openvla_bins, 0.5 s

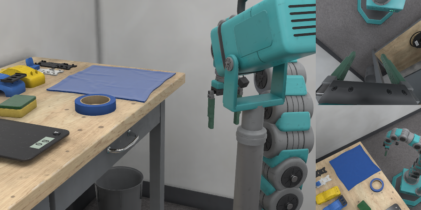R 206 54 1408, 0 94 33, -92 13 -37, 80. Camera 1325, 0 -94 -33

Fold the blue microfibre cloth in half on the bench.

128 111 122 128 128 128 255
